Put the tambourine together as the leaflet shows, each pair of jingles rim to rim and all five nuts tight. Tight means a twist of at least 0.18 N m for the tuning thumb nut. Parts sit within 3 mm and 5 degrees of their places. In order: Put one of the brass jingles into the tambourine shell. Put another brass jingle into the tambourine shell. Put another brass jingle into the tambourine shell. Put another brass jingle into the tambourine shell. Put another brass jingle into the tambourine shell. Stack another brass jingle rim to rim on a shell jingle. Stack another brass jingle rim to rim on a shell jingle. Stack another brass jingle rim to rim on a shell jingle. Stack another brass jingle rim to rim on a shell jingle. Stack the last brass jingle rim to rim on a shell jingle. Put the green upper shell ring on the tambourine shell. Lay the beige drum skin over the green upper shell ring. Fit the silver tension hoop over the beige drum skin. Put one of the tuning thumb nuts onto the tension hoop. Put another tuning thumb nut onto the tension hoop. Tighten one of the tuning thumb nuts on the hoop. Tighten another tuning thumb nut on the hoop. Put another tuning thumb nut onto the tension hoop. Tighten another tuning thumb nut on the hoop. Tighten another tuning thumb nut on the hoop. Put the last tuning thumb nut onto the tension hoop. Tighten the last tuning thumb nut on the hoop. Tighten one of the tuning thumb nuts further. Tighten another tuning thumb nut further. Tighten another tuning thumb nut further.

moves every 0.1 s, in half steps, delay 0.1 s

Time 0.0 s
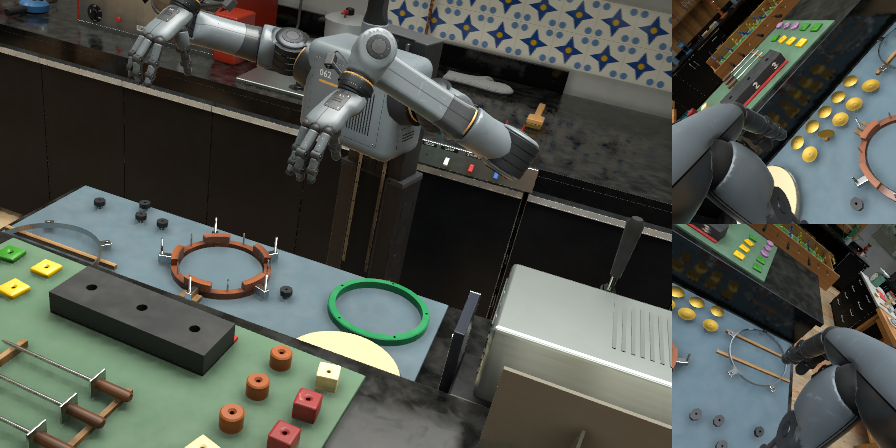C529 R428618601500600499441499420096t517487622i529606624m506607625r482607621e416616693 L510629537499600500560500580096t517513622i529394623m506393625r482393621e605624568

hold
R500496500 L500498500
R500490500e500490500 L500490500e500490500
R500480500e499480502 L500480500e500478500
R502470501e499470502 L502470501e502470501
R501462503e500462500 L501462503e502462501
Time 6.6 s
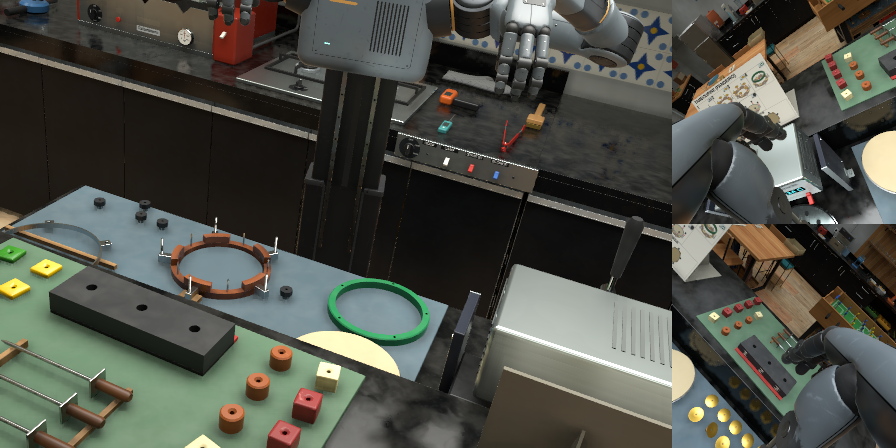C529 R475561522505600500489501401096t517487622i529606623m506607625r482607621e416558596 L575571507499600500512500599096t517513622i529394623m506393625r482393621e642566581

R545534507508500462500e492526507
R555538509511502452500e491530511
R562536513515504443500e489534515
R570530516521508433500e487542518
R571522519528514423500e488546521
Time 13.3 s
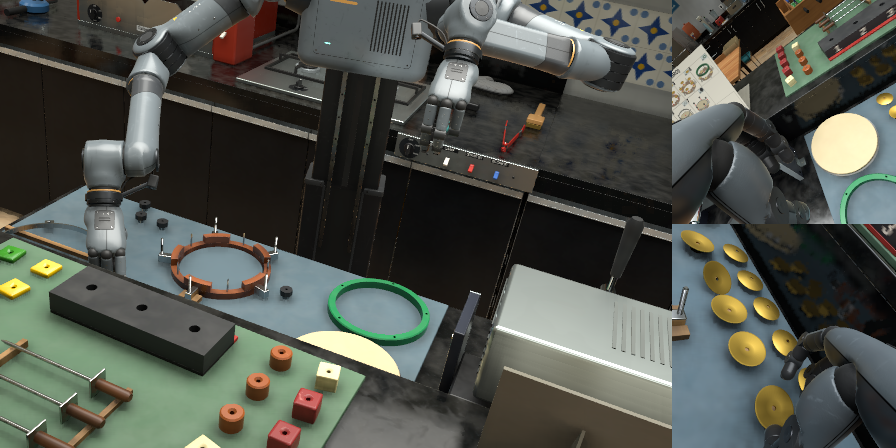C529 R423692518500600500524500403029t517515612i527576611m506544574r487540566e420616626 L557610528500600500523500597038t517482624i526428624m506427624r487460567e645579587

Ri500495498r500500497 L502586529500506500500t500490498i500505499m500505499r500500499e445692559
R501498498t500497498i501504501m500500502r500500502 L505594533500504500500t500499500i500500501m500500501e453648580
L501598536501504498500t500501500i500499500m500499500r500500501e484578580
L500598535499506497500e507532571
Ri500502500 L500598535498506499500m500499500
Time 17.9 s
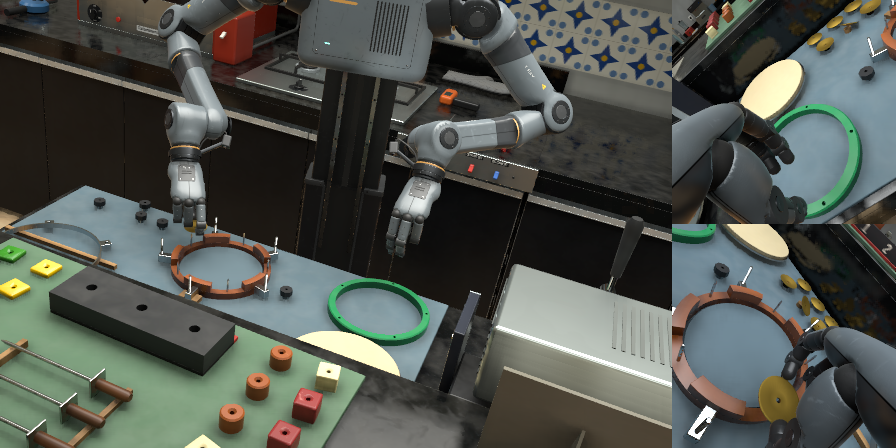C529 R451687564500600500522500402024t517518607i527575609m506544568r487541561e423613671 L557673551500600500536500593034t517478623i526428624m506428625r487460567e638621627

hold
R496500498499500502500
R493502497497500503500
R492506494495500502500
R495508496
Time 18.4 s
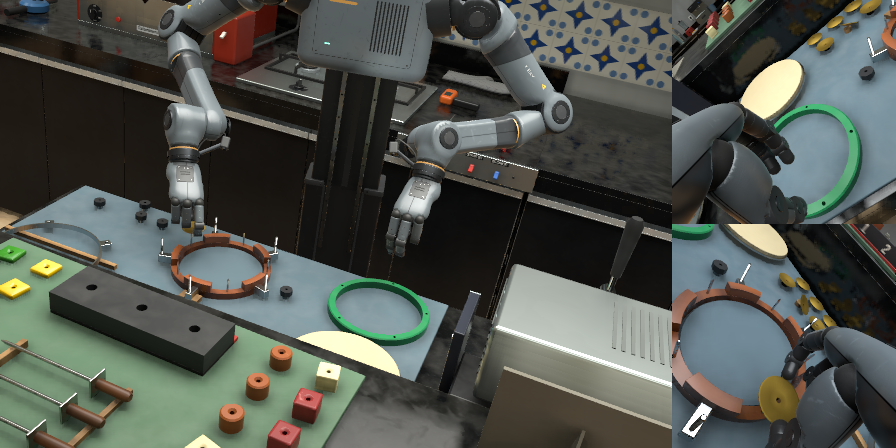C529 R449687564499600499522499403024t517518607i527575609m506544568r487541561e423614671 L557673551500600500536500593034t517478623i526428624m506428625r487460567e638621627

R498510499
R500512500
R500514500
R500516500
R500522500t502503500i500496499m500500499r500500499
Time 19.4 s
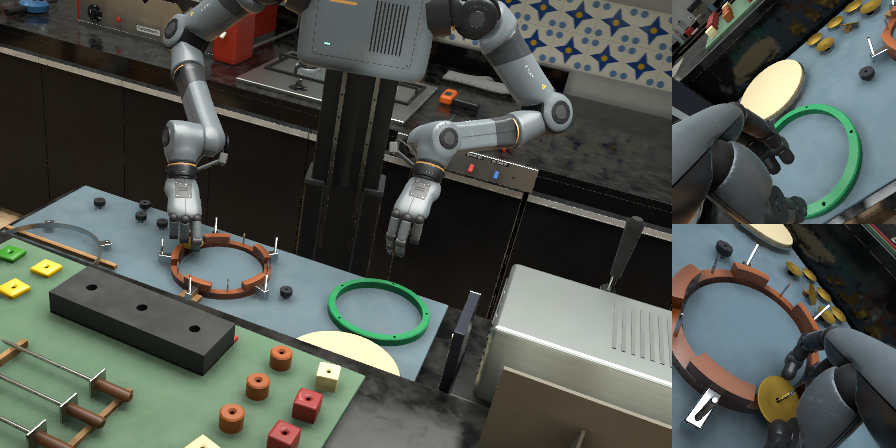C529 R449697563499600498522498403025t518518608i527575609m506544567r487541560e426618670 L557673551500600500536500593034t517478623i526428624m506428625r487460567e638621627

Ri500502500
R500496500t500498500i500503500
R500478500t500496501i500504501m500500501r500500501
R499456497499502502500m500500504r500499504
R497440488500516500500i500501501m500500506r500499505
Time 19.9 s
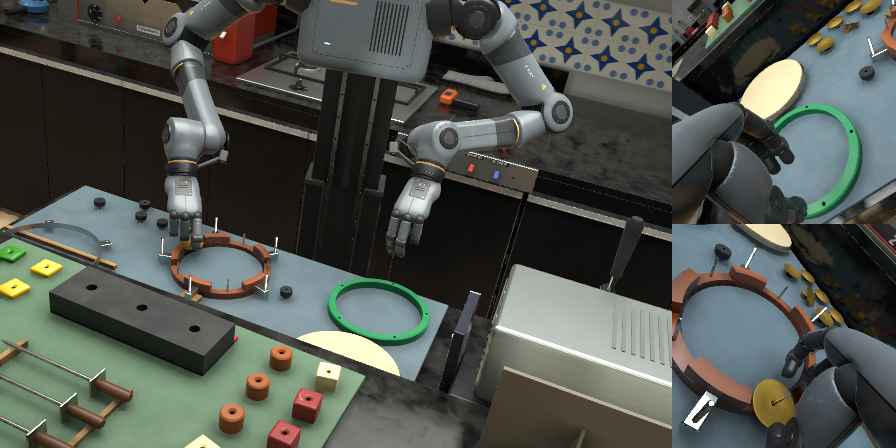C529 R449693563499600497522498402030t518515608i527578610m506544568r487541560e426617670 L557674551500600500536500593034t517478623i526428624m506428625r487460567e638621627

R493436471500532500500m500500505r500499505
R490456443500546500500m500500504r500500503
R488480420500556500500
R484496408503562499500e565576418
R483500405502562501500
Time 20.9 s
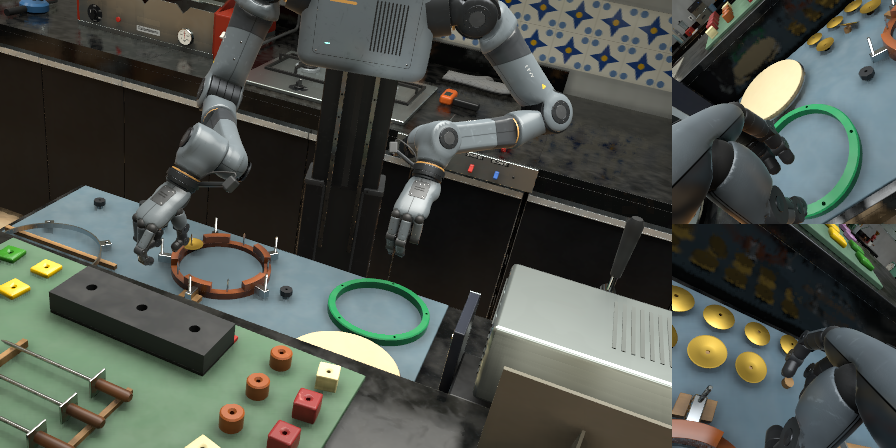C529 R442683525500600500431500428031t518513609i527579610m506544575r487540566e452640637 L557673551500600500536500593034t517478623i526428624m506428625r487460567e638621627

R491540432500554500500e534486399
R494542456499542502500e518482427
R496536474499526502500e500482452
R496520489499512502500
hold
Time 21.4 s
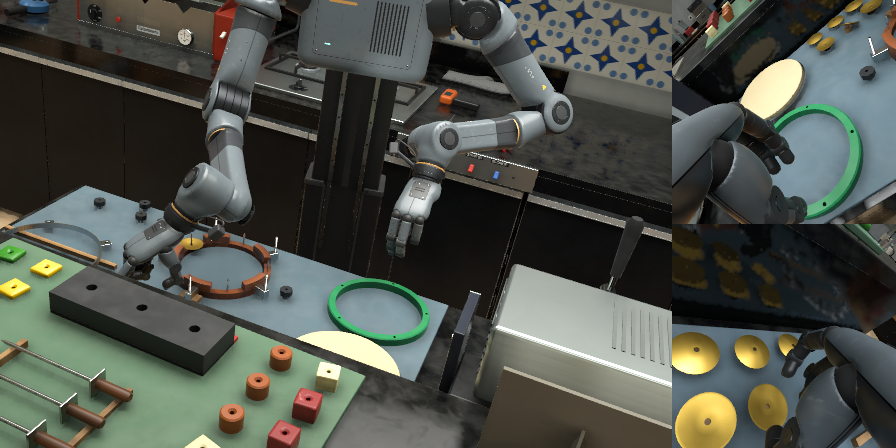C529 R440692512500600501409500459031t518513609i527579610m506544575r487540566e459636612 L557674551500600500536500593034t517478623i526428624m506428625r487460567e638621627

hold
hold
R500514500
R500528500
R500528500
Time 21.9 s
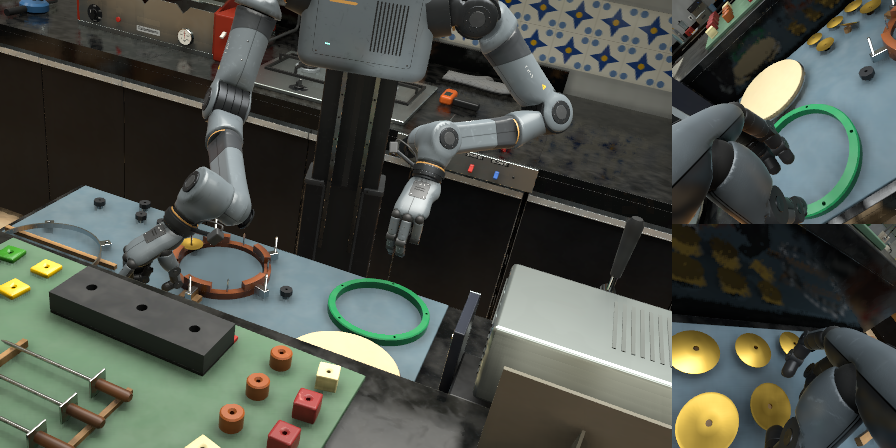C529 R440694512500600500409500459031t518513609i527579610m506544575r487540566e459636612 L557674551500600500536500593034t517478623i526428624m506428625r487460567e638621627

R500520500t500503499i500497499
R500510500t499509499i499492499
R500504500i500494500
Rt500503499i500498499m500500499r500500499
Ri500499498m500500497r500500497
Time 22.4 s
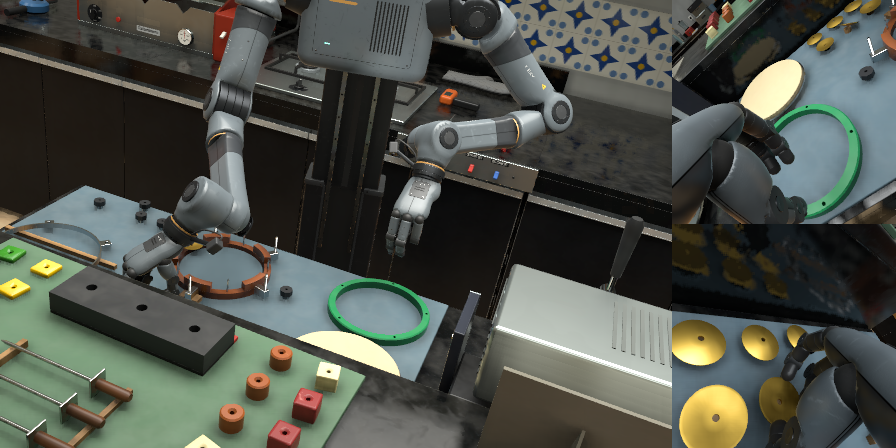C529 R440698512500600500409500459023t516519608i526574610m506544575r487540566e460636612 L557673551500600500536500593034t517478623i526428624m506428625r487460567e638621627

Rt501502499i500497498
R500500500m500500497r500500497
R500482500t501503500m500500497r500500497
R501460503m500500497
R503438508m500500497r500501498
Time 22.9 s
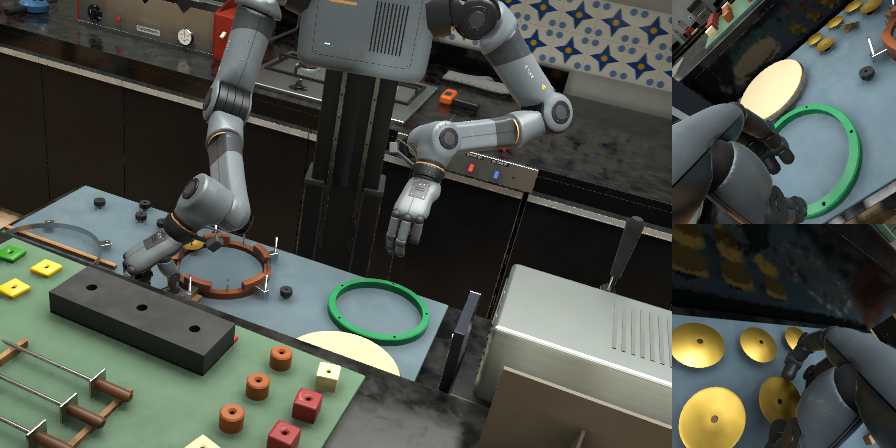C529 R440695512500600500409500459023t517519608i526574608m506544570r487540562e460636612 L557674551500600500536500593034t517478623i526428624m506428625r487460567e638621627

R506428520
R517446554500502500500
R529474583e499522576
R532500591501502498500
R528516585
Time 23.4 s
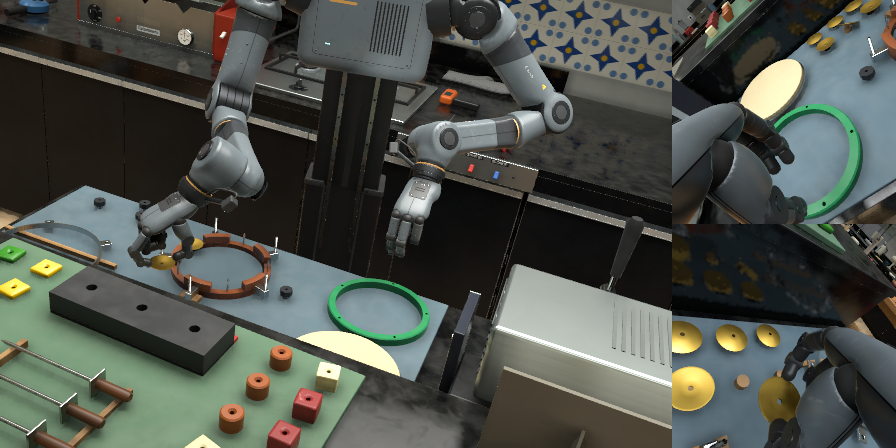C529 R444683525500600499408499460023t517519608i526574608m506544568r487541560e459640624 L557674551500600500536500593034t517478623i526428624m506428625r487460567e638621627

R522526563
R513526539502502501500
R508518517
hold
hold
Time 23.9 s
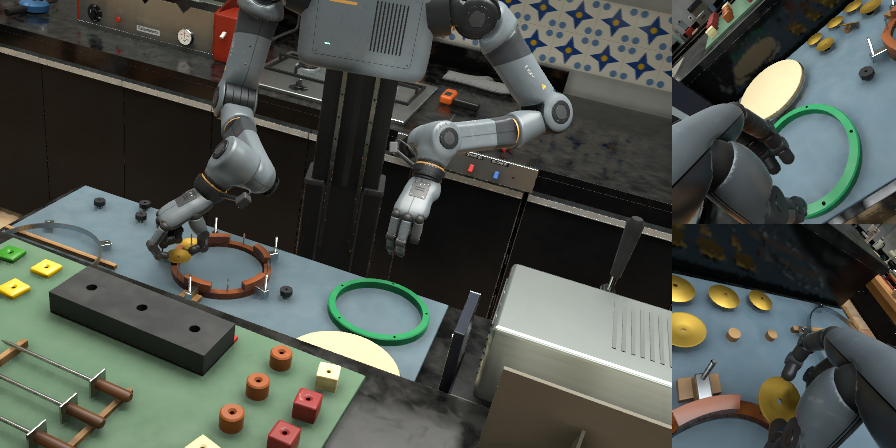C529 R448688537500600500408500461023t517519608i526574608m506544568r487541560e461642637 L557674551500600500536500593034t517478623i526428624m506428625r487460567e638621627

hold
R499502502
R499504502
R499508502
R500512500
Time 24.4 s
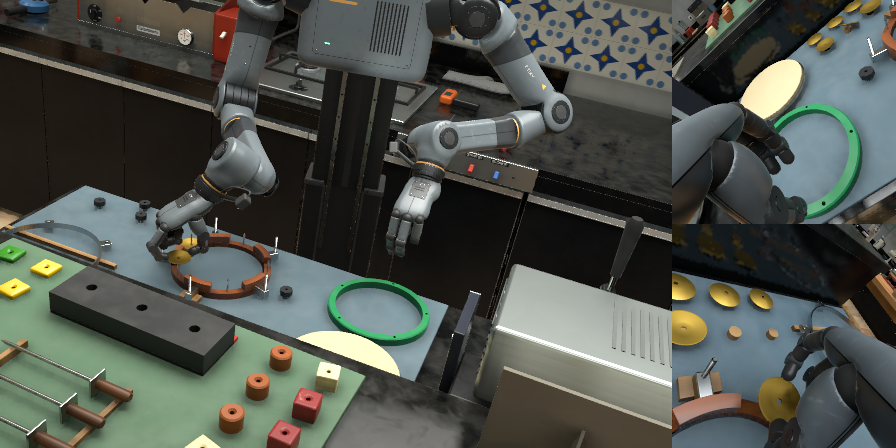C529 R448688538500600500408500461023t517519608i526574608m506544568r487541560e461642637 L557673551500600500536500593034t517478623i526428624m506428625r487460567e638621627

R500514500
R500516500
R500522500
R500526500
R499524502
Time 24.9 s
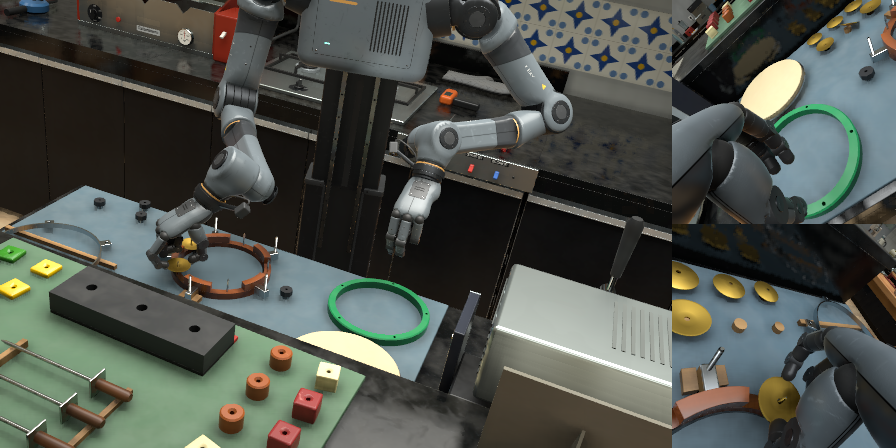C529 R448694538500600500408500461023t517519608i526574608m506544568r487541560e461642637 L557673551500600500536500593034t517478623i526428624m506428625r487460567e638621627

R500516500t500503499i500498500
R500508500t500501500i500499500
R500502500t500499500i500501500
Rt500498500i500501500
R500498500t500497500i500502500
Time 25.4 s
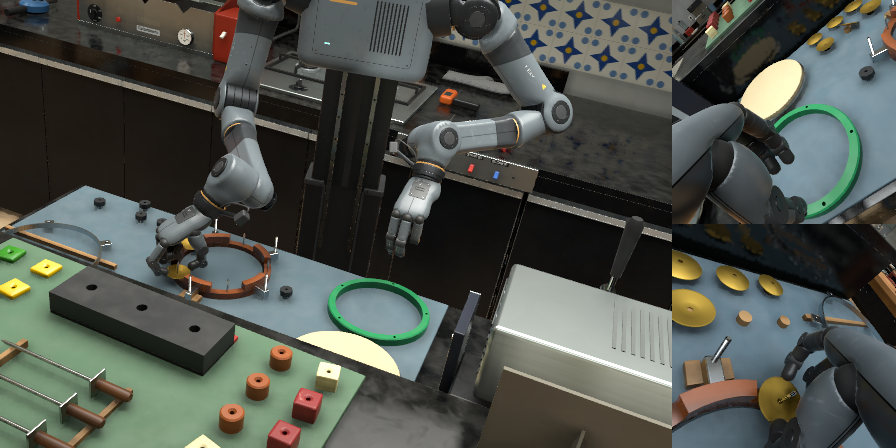C529 R448697538500600500408500461024t517519608i526574609m506544568r487541560e462642637 L557673551500600500536500593034t517478623i526428624m506428625r487460567e638621627

R500480500t500497500i500503500
R501460498t500496501i500504501m500500502r500500502e491498500
R501442492m500500504r500499504
R504434476t500498501i500502501m500500505r500499505
R509454445500498500500m500500505
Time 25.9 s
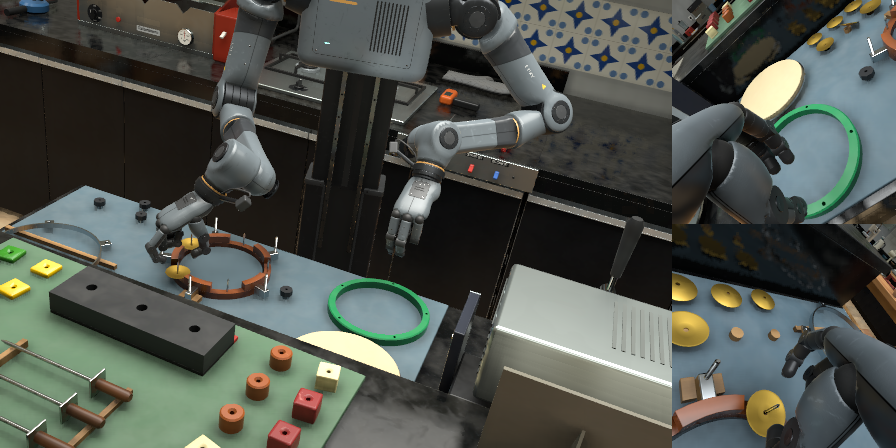C529 R449687536500600500408500461030t517514609i527578610m506544570r487541563e461642637 L557673551500600500536500593034t517478623i526428624m506428625r487460567e638621627

R515480417r500500502e492486415
R517498404e486476404
R511508406r500500501e499472410
R510526423500498500500
R512540444e506478443
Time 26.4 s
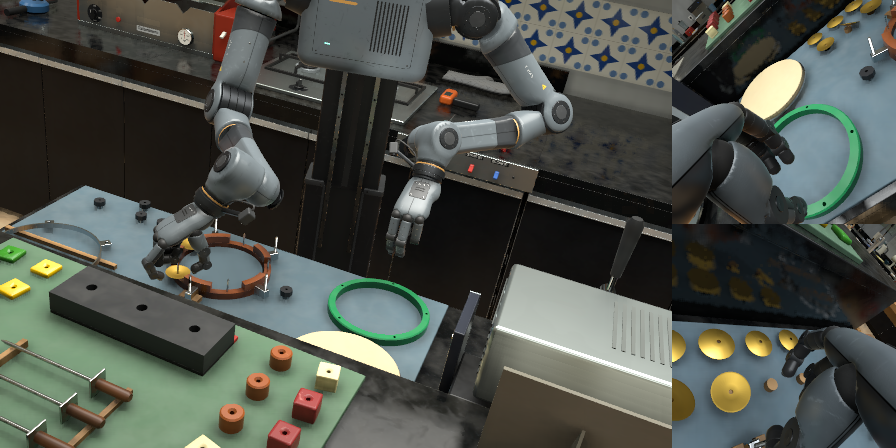C529 R452684513500600500408500460031t517514609i527579610m506544574r487540566e460638615 L557674551500600500536500593034t517478623i526428624m506428625r487460567e638621627

R508540467e496482461
R502532481e497488477
R500520491
hold
hold
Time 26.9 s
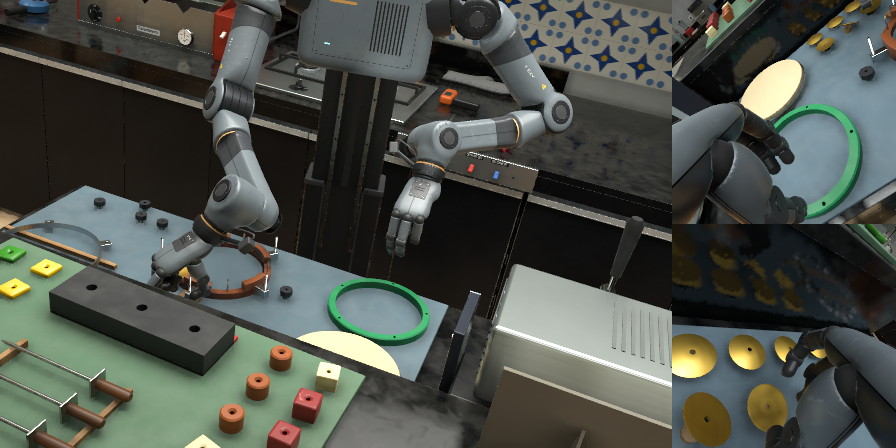C529 R454692506500600501408500460031t517514609i527579610m506544574r487540566e461633605 L557673551500600500536500593034t517478623i526428624m506428625r487460567e638621627

R502500501
R502502501
R500512500
R500524500
R500526500
R500520500t500503499i500497499
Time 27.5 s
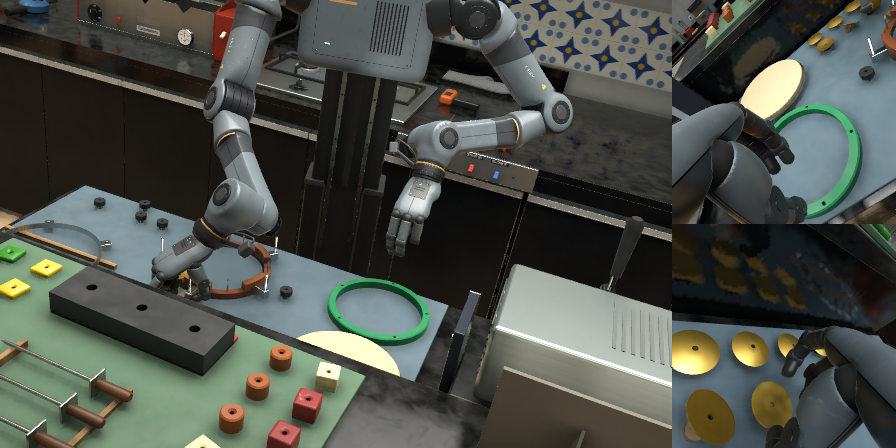C529 R454695506500600500408500460031t517514609i527579610m506544574r487540566e462633605 L557673551500600500536500593034t517478623i526428624m506428625r487460567e638621627

R500512500t500508499i499491499
R500506500i500497500
Rt500503499i500497499m500500499r500500499
Rm500500497r500500497
Rt501501499i500497499
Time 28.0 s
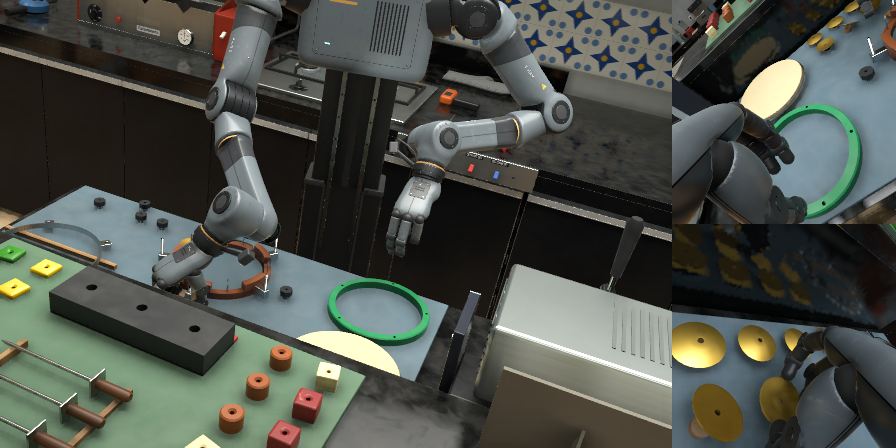C529 R454698506500600500409500460023t517519608i527575609m506544574r487540566e463633604 L557673551500600500536500593034t517478623i526428624m506428625r487460567e638621627

R499500502t501502499i500497499m500500497r500500497
R499484502m500500497r500500497
R500464500500498500500t500503500m500500497
R501440503500494500500
R505428513500490500500m500500498r500501498
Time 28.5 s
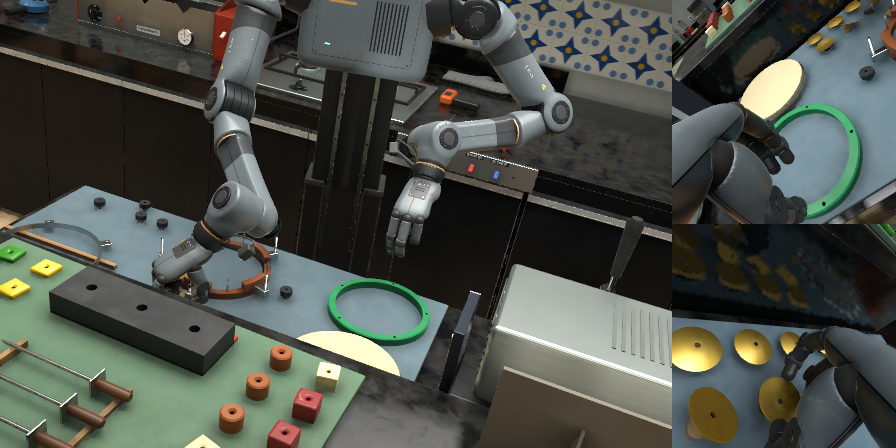C529 R454694506500600500409500459023t517519607i526574609m506544569r487540561e462633605 L557674551500600500536500593034t517478623i526428624m506428625r487460567e638621627

R517444545500484500500
R527470578500480500500e470526581
R532488595501476498500
R532496600503476499500
R533500598502476501500
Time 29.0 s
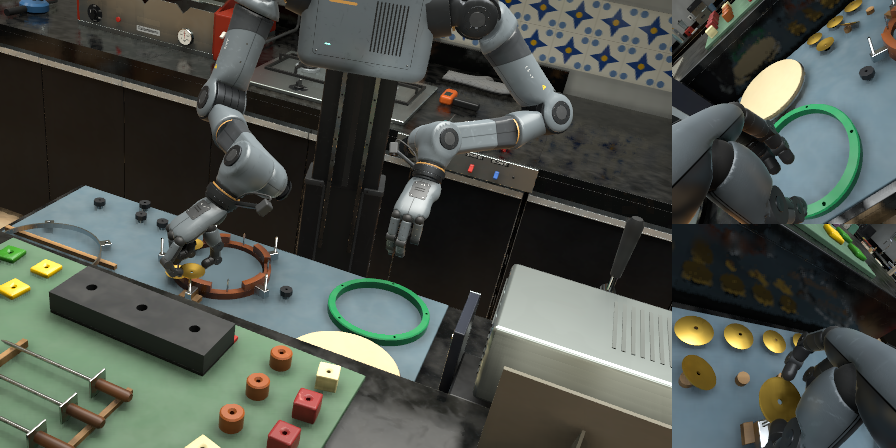C529 R459682521500600500417500445023t517519608i526574609m506544567r487541559e455639622 L557674551500600500536500593034t517478623i526428624m506428625r487460567e638621627

R535502597500476500500e476502597
R535502597501476498500e473494595
R533502598501476498500e475486594
R533502598501474498500e476480592
R534504596503476499500e476474588
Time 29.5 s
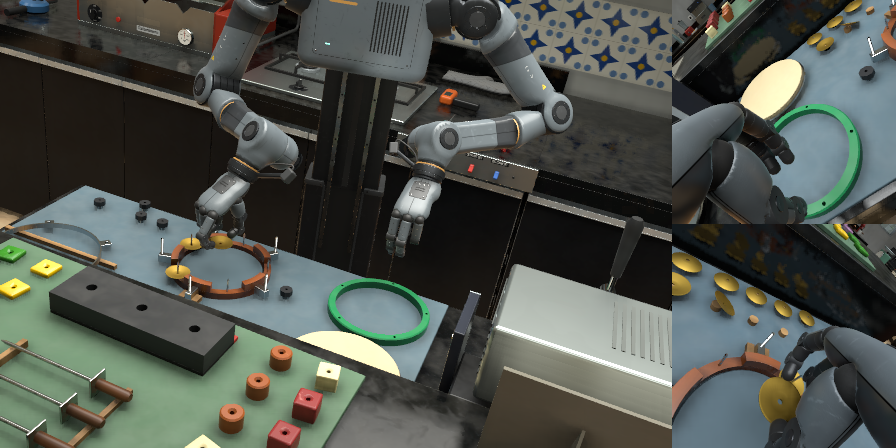C529 R468682548500600499431500427023t517519608i526574608m506544567r487541559e448638649 L557674551500600500536500593034t517478623i526428624m506428625r487460567e638621627

R531512588502478501500e477470575
R526520573500480500500e480468563
R519524555501486498500e486476546
R513524534501492498500
R506516516
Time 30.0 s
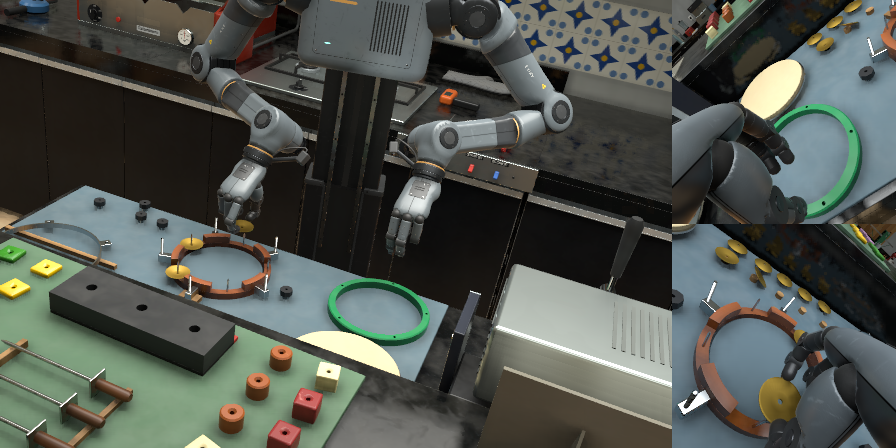C529 R475686570500600500447500415023t517519608i526574608m506544567r487541559e443631669 L557673551500600500536500593034t517478623i526428624m506428625r487460567e638621627

hold
hold
R501504498
R501508498
R501510498
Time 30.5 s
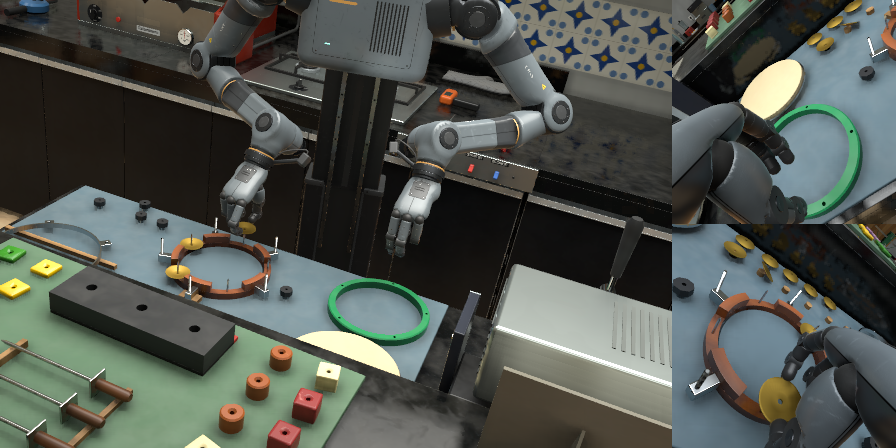C529 R476688571500600500448500414023t517519608i526574608m506544567r487541559e443630670 L557673551500600500536500593034t517478623i526428624m506428625r487460567e638621627

R500512500
R500514500
R500518500
R500522500
R500526500
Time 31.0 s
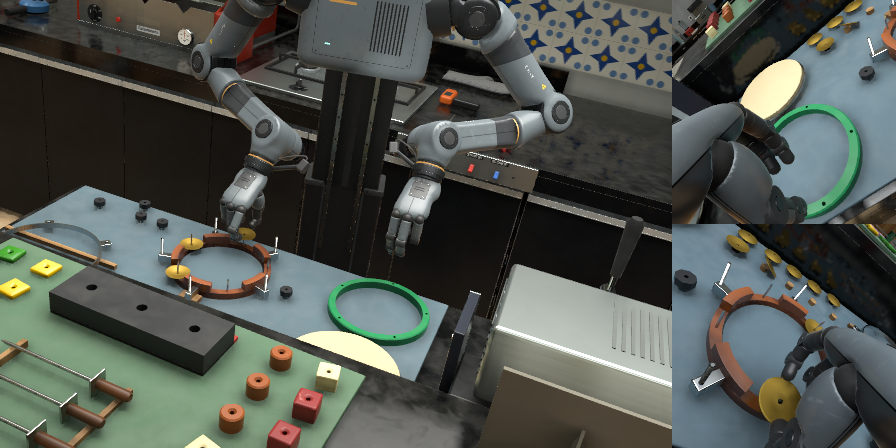C529 R476692571500600500448500414023t517519608i526574608m506544567r487541559e443631670 L557673551500600500536500593034t517478623i526428624m506428625r487460567e638621627

R500522500
R500516500i500498500
R500510500t500501500i500499500
Rt500499500i500501500
Rt500498500i500502500
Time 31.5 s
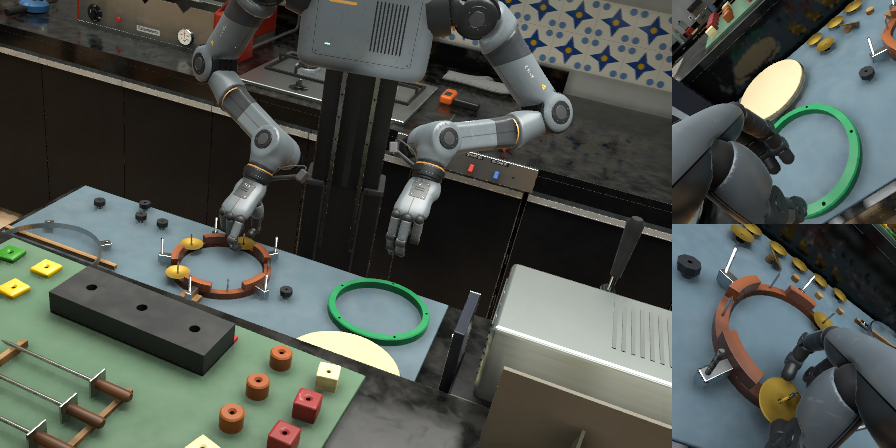C529 R476697571500600500448500414023t517519608i526574609m506544567r487541559e444632669 L557673551500600500536500593034t517478623i526428624m506428625r487460567e638621627

R499498502t500497500i500502500
R500478500t500497500i500503500
R499454497500498500500t500496501i500503501m500500502r500500502e489494500
R498438484500494500500m500500505r500499504e482494487
R495432463500490500500i500502501m500500506r500499505
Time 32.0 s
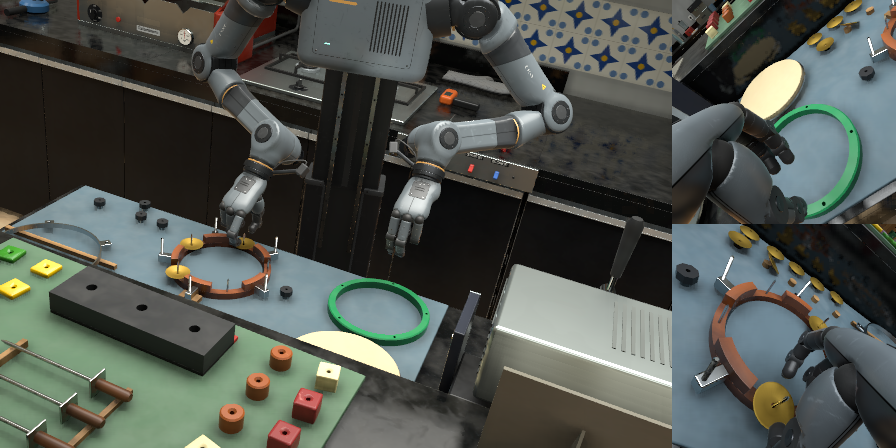C529 R476692571500600500449500414029t517515608i527577609m506544568r487541560e443631670 L557674551500600500536500593034t517478623i526428624m506428625r487460567e638621627

R489454432500484500500i500501501r500499505
R485484406500480500500m500500503r500500503
R484498394500480500500
R487500393500480500500r500500501e483506407
R487498393499480502500
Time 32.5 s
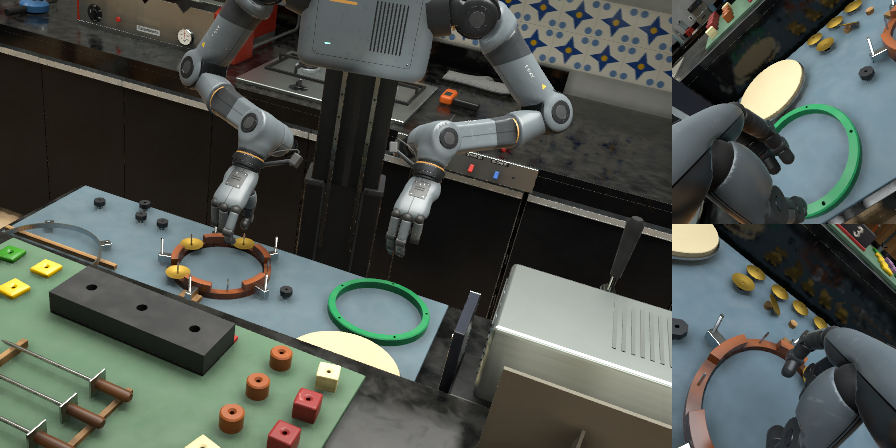C529 R474683551500600500462500407031t517514609i527579610m506544574r487540566e439633654 L557673551500600500536500593034t517478623i526428624m506428625r487460567e638621627

R486498395499480502500
R485500397498480499500
R484500394498480499500
R484502394498480499500
R485508397498480499500e502476413
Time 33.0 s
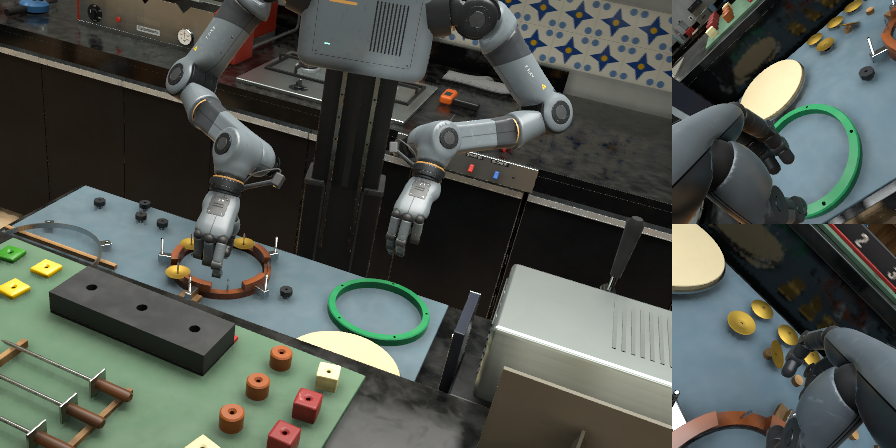C529 R470682522500600500481500402031t517514609i527579610m506544575r487540567e437632628 L557673551500600500536500593034t517478623i526428624m506428625r487460567e638621627

R487524411498482499500
R488538429498484499500
R493544453498488499500
R496538474498492499500
R499524493
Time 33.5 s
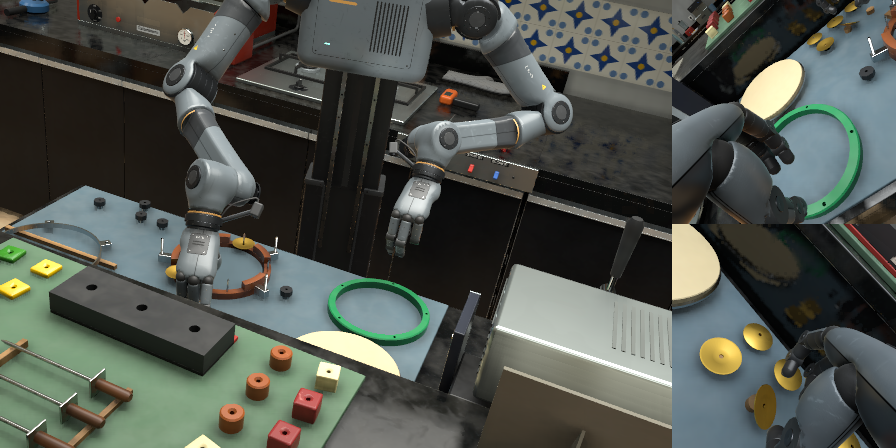C529 R467689499500600500497500400031t517514609i527579610m506544575r487540567e440627609 L557674551500600500536500593034t517478623i526428624m506428625r487460567e638621627

R500508500
hold
hold
R500510500
R500518500
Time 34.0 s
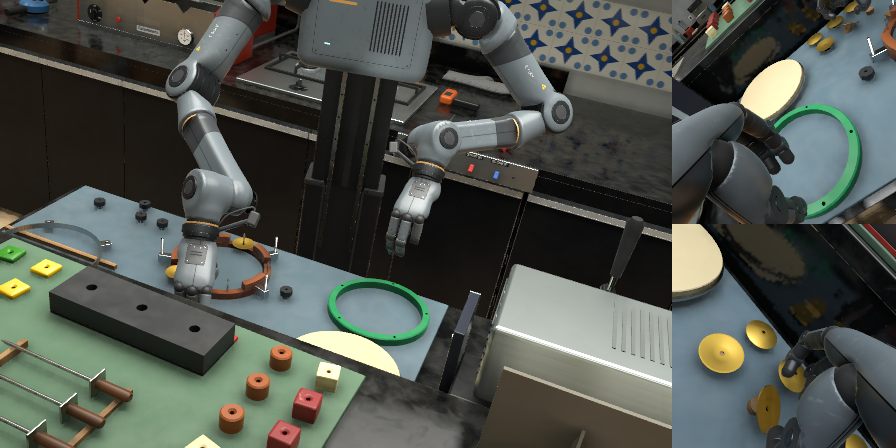C529 R466692498500600500498500400031t517514609i527579610m506544575r487540567e442627608 L557673551500600500536500593034t517478623i526428624m506428625r487460567e638621627

R499520502
R497518501
R500516500
R500514500t501503499i500497499
R500510500t500509499i499492499
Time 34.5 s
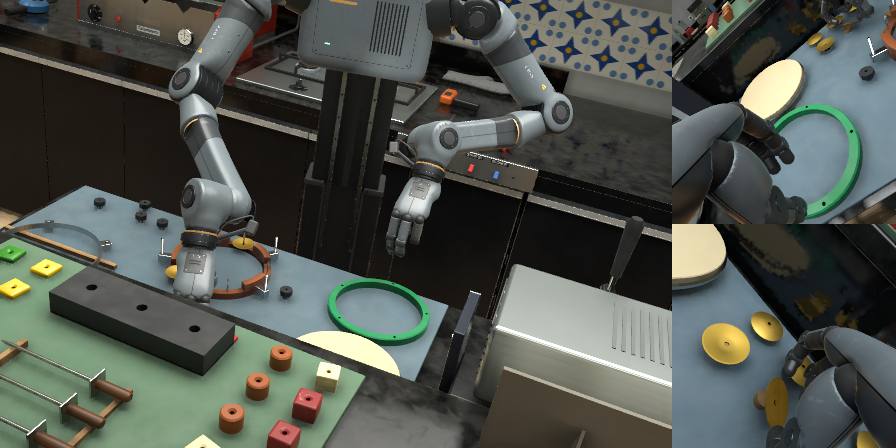C529 R466697498500600500498500400031t517514609i527579610m506544575r487540567e444628607 L557673551500600500536500593034t517478623i526428624m506428625r487460567e638621627

R500506500i499494500
Rt500503499i500497498m500500499r500500499
Rt501502499m500500497r500500497
hold
Rt501503500i500497500m500500497r500500497
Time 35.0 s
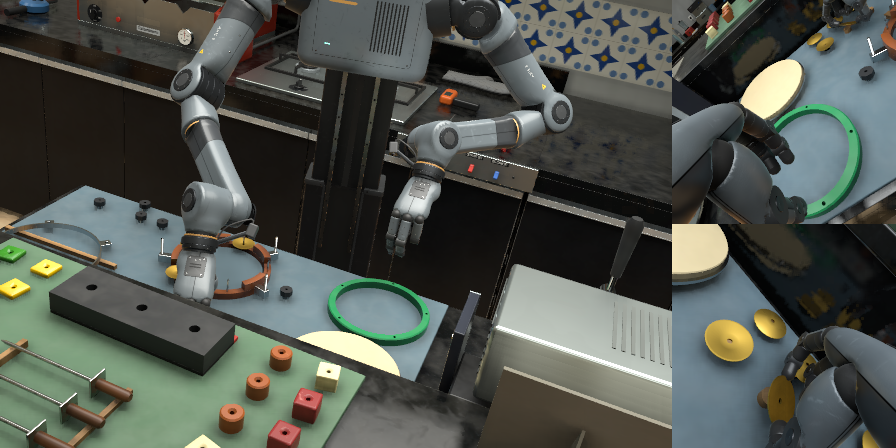C529 R466698498500600500498500400024t517518608i526574609m506544573r487540566e444628607 L557673551500600500536500593034t517478623i526428624m506428625r487460567e638621627

Rm500500497r500500497
hold
R500496500t501504499m500500497r500501498
R500488500
R500474500
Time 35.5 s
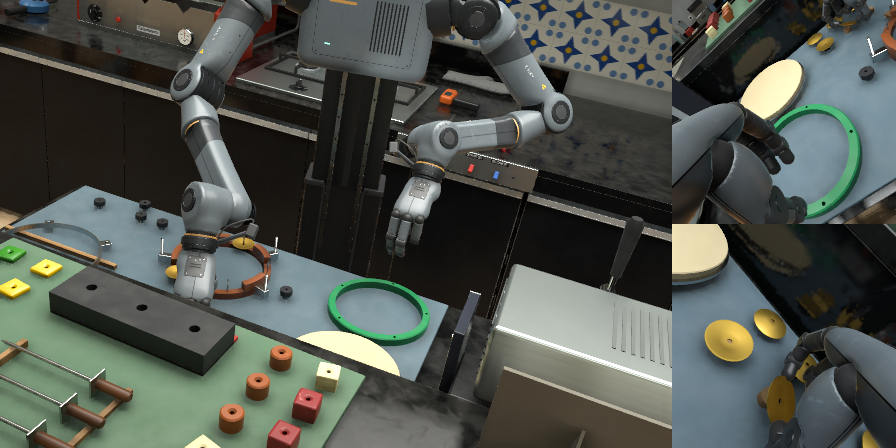C529 R466698498501600500498500400024t517518608i526574609m506544569r487540561e444628607 L557673551500600500536500593034t517478623i526428624m506428625r487460567e638621627

R499458502
R503440512502498501500
R507430529502496501500
R517450560500492500500e458496549
R525480590500490500500e460502570
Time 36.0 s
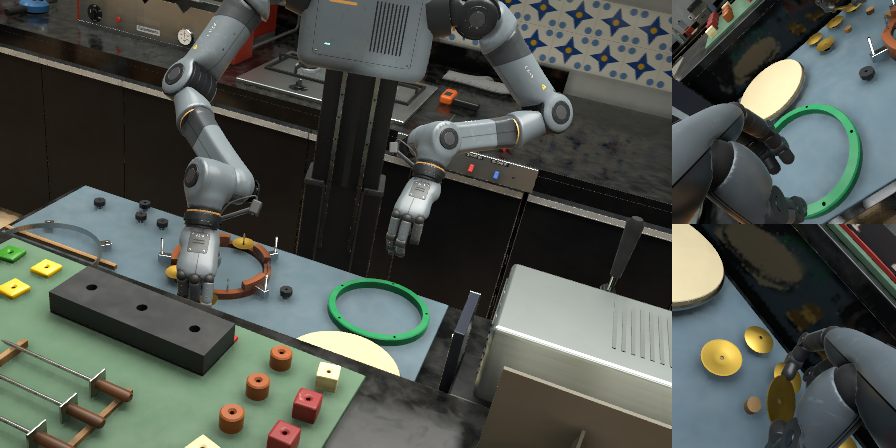C529 R467685501500600500500500400024t517518608i526574609m506544568r487541561e438627611 L557674551500600500536500593034t517478623i526428624m506428625r487460567e638621627

R526504597500490500500
R524518588501492498500
R519526565503494499500
R511526540502496501500
R507518519
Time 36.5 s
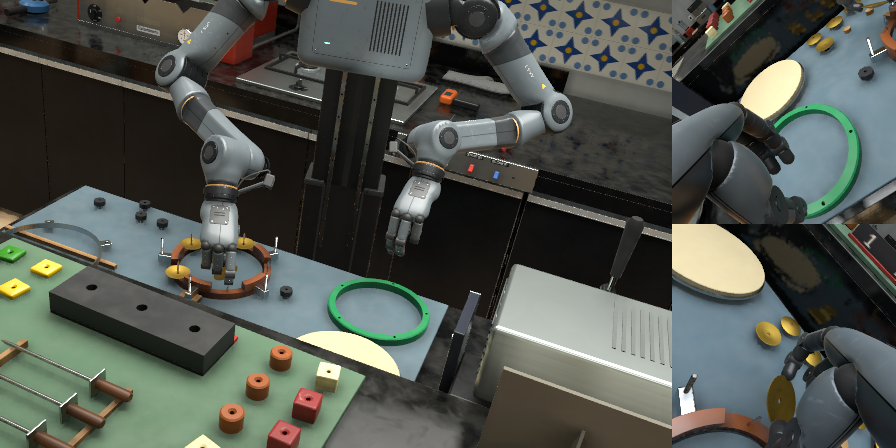C529 R473686524500600500507500400024t517518608i526574609m506544568r487541561e432628629 L557673551500600500536500593034t517478623i526428624m506428625r487460567e638621627

hold
R500500500501498498500
hold
R500500500500500500500
hold
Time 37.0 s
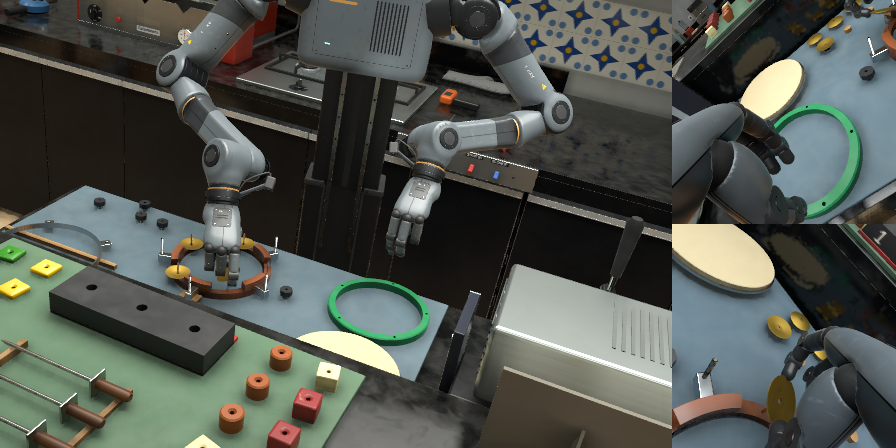C529 R474688526500600500509500400024t517518608i526574609m506544568r487541561e431628630 L557673551500600500536500593034t517478623i526428624m506428625r487460567e638621627

hold
R501498498500500515500
R503498499499500530500
R504500500500500535500
R504500500500500535500
